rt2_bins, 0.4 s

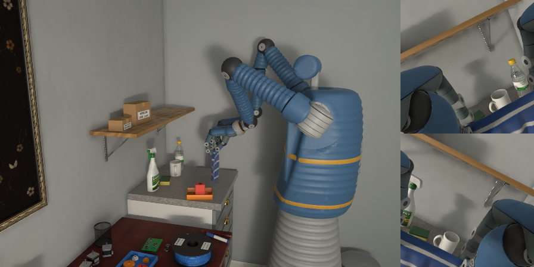R 571 -375 1117, 34 13 -93, 94 0 34, 0, tips 27 66 199, 37 87 201, 7 81 200, -22 81 193. L 571 -187 1108, 35 -13 -93, -94 0 -35, 0, tips 26 -65 198, 38 -85 201, 7 -80 200, -22 -81 194. Camera 128 1709 1637, 26 -94 -21, -96 -27 0

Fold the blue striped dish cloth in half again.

0 128 128 128 128 128 128 255 128 128 128 128 128 128 128 128 128 128 128 128 128 128 128 128 128 128 255 128 128 128 128 128 128 128 128 128 128 128 128
